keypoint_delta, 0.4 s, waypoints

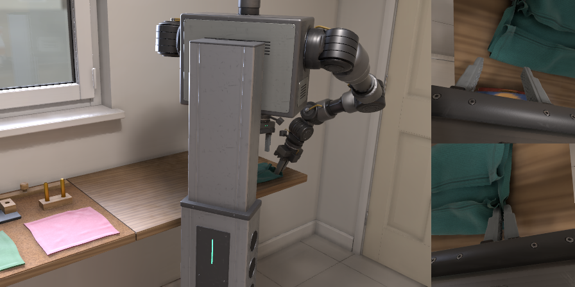R 277 678 1756, -33 92 20, 77 14 62, 5. L 209 618 1849, -1 99 -12, -77 -8 -63, 64. Base. Camera 697, 1 31 95, 100 -3 0

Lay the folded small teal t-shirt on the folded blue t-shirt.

R500501500497498498504500503 L513524500502499506488500495 B500500500
